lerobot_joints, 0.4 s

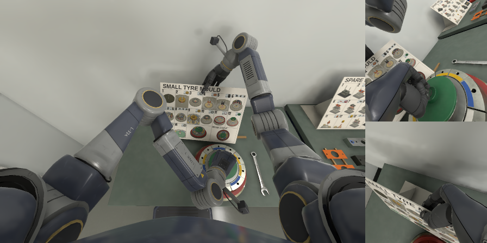R joints 15 66 -30 53 58 -105 37, 577 -99 275, -57 52 -63, 77 7 -64, 0, tips 15 40 124, 21 52 125, 4 52 125, -12 50 121, -27 49 108. L joints -24 75 -120 105 11 -85 115, 270 -188 138, 26 -20 -94, -74 58 -33, 0, tips 21 -44 81, 15 -59 127, 6 -44 74, -10 -40 66, -22 -39 60. Torso joints 705. Base. Head 0 56. Camera 109 -2 704, 56 0 -83, 0 -100 0
{"right_j1.pos": 14.8, "right_j2.pos": 66.4, "right_j3.pos": -30.1, "right_j4.pos": 53.4, "right_j5.pos": 57.6, "right_j6.pos": -105.3, "right_j7.pos": 37.2, "right_grip.pos": 0, "right_thumb_x.pos": 15.5, "right_thumb_y.pos": 39.7, "right_thumb_z.pos": 123.6, "right_index_x.pos": 21.3, "right_index_y.pos": 51.7, "right_index_z.pos": 125.4, "right_middle_x.pos": 3.9, "right_middle_y.pos": 51.5, "right_middle_z.pos": 124.9, "right_ring_x.pos": -12.0, "right_ring_y.pos": 49.8, "right_ring_z.pos": 121.4, "right_little_x.pos": -26.6, "right_little_y.pos": 48.5, "right_little_z.pos": 108.4, "left_j1.pos": -24.2, "left_j2.pos": 75.5, "left_j3.pos": -119.7, "left_j4.pos": 104.8, "left_j5.pos": 11.0, "left_j6.pos": -84.9, "left_j7.pos": 114.8, "left_grip.pos": 0, "left_thumb_x.pos": 20.9, "left_thumb_y.pos": -43.7, "left_thumb_z.pos": 80.6, "left_index_x.pos": 15.4, "left_index_y.pos": -58.7, "left_index_z.pos": 127.2, "left_middle_x.pos": 5.9, "left_middle_y.pos": -43.7, "left_middle_z.pos": 74.4, "left_ring_x.pos": -9.8, "left_ring_y.pos": -40.4, "left_ring_z.pos": 66.2, "left_little_x.pos": -22.2, "left_little_y.pos": -39.0, "left_little_z.pos": 59.8, "t1.pos": 705.0, "forward.pos": 0.0, "left.pos": 0.0, "turn_left.pos": 0.0, "pan.pos": 0.1, "tilt.pos": 55.7}

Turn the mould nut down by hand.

{"right_j1.pos": 14.6, "right_j2.pos": 66.7, "right_j3.pos": -30.1, "right_j4.pos": 52.7, "right_j5.pos": 57.7, "right_j6.pos": -105.3, "right_j7.pos": 37.1, "right_grip.pos": 1, "right_thumb_x.pos": 19.1, "right_thumb_y.pos": 80.2, "right_thumb_z.pos": 98.1, "right_index_x.pos": 18.3, "right_index_y.pos": 25.7, "right_index_z.pos": 111.4, "right_middle_x.pos": 4.3, "right_middle_y.pos": 44.3, "right_middle_z.pos": 121.7, "right_ring_x.pos": -11.0, "right_ring_y.pos": 42.8, "right_ring_z.pos": 117.4, "right_little_x.pos": -25.8, "right_little_y.pos": 48.8, "right_little_z.pos": 108.5, "left_j1.pos": -23.8, "left_j2.pos": 75.2, "left_j3.pos": -120.6, "left_j4.pos": 106.7, "left_j5.pos": 10.6, "left_j6.pos": -86.0, "left_j7.pos": 115.8, "left_grip.pos": 0, "left_thumb_x.pos": 21.2, "left_thumb_y.pos": -44.3, "left_thumb_z.pos": 81.3, "left_index_x.pos": 17.6, "left_index_y.pos": -44.2, "left_index_z.pos": 123.0, "left_middle_x.pos": 5.8, "left_middle_y.pos": -43.2, "left_middle_z.pos": 74.9, "left_ring_x.pos": -9.9, "left_ring_y.pos": -40.2, "left_ring_z.pos": 66.6, "left_little_x.pos": -22.4, "left_little_y.pos": -38.7, "left_little_z.pos": 59.9, "t1.pos": 705.5, "forward.pos": 0.0, "left.pos": 0.1, "turn_left.pos": 0.0, "pan.pos": 0.1, "tilt.pos": 55.7}
